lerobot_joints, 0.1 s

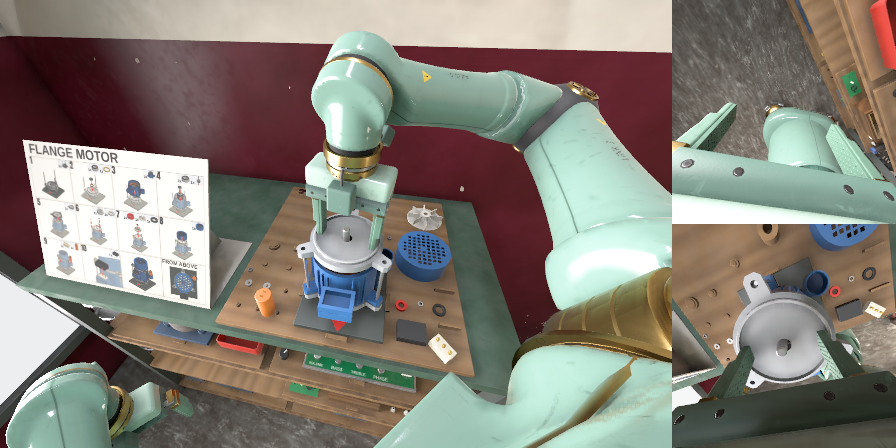R joints 110 56 -80 130 -119 124 -92, 376 -215 1050, 3 0 -100, -82 -57 -2, 77. L joints 14 -7 -4 112 63 -159 72, 400 192 750, 0 0 -100, 0 -100 0, 110. Torso joints 282. Base. Head -34 43. Camera 155 -45 1323, 61 -41 -67, -56 -83 0
{"right_j1.pos": 109.7, "right_j2.pos": 55.6, "right_j3.pos": -80.3, "right_j4.pos": 129.9, "right_j5.pos": -118.8, "right_j6.pos": 123.8, "right_j7.pos": -91.7, "right_grip.pos": 70, "left_j1.pos": 13.8, "left_j2.pos": -6.7, "left_j3.pos": -4.5, "left_j4.pos": 112.3, "left_j5.pos": 62.9, "left_j6.pos": -159.3, "left_j7.pos": 71.7, "left_grip.pos": 100, "t1.pos": 281.6, "forward.pos": 0.0, "left.pos": 0.0, "turn_left.pos": 0.0, "pan.pos": -34.0, "tilt.pos": 42.5}

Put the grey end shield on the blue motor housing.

{"right_j1.pos": 110.0, "right_j2.pos": 55.7, "right_j3.pos": -80.3, "right_j4.pos": 130.2, "right_j5.pos": -118.8, "right_j6.pos": 123.9, "right_j7.pos": -91.6, "right_grip.pos": 64, "left_j1.pos": 13.7, "left_j2.pos": -7.0, "left_j3.pos": -4.2, "left_j4.pos": 112.8, "left_j5.pos": 62.9, "left_j6.pos": -159.9, "left_j7.pos": 71.8, "left_grip.pos": 100, "t1.pos": 280.8, "forward.pos": 0.0, "left.pos": 0.0, "turn_left.pos": 0.0, "pan.pos": -34.0, "tilt.pos": 42.5}
